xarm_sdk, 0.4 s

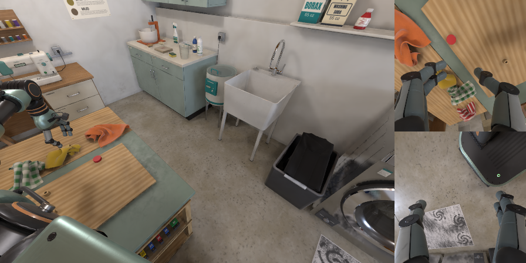R 51 -299 640, -18 -4 -98, 61 78 -15, 126, tips 0 -75 146, 12 74 147, -12 74 147. L 353 759 1089, 0 0 -100, -88 -47 0, 51, tips 0 35 145, 12 -33 147, -12 -34 147. Base. Camera 127 34 1588, 67 26 -69, 37 -93 0
right.set_servo_cartesian([50.9, -299.1, 640.0, -171.6, -6.4, 141.0])
right.set_gripper_position(850)
right.move_thumb(0.0, -74.9, 145.6)
right.move_index(11.5, 73.7, 146.7)
right.move_middle(-11.5, 73.7, 146.7)
left.set_servo_cartesian([352.6, 759.1, 1089.4, 179.9, 0.3, -61.7])
left.set_gripper_position(346)
left.move_thumb(0.0, 34.9, 145.5)
left.move_index(11.5, -33.4, 146.5)
left.move_middle(-11.5, -33.8, 146.6)
base.move(0.0, 0.0, 0.0)

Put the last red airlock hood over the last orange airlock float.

right.set_servo_cartesian([51.2, -299.5, 639.7, -171.6, -6.4, 141.0])
right.move_index(11.5, 73.6, 146.8)
right.move_middle(-11.5, 73.6, 146.8)
left.set_servo_cartesian([353.3, 758.6, 1089.8, 180.1, 0.3, -61.7])
left.set_gripper_position(347)
left.move_thumb(0.0, 34.6, 145.5)
left.move_index(11.5, -33.7, 146.6)
left.move_middle(-11.5, -34.1, 146.6)
base.move(5.2, 19.1, -6.9)
